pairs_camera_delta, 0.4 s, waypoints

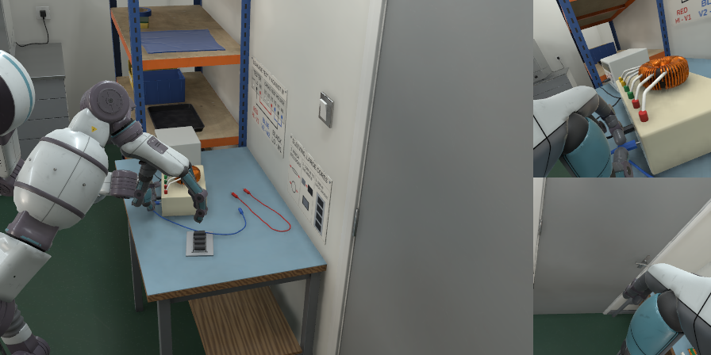R -208 58 1272, -4 88 48, 97 15 -19, 119, tips 21 -14 152, 30 130 154, 6 130 154. L -409 94 2153, 20 70 69, 16 67 -73, 0, tips 25 -44 134, 29 -68 137, 9 -56 79. Base. Camera 1974, 4 -88 -48

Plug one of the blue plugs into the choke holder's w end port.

R: position x=+0 y=+0 z=+0 thumb thumb_x=+0 thumb_y=+0 thumb_z=+0 middle middle_x=+0 middle_y=+0 middle_z=+0 | L: position x=+9 y=+0 z=+1 rotation rx=+0.0 ry=+0.0 rz=+0.1 thumb thumb_x=+4 thumb_y=-24 thumb_z=-14 index index_x=+2 index_y=+21 index_z=-15 middle middle_x=+0 middle_y=+1 middle_z=+0 | base forward=+0 left=+0 turn_left=+0.0
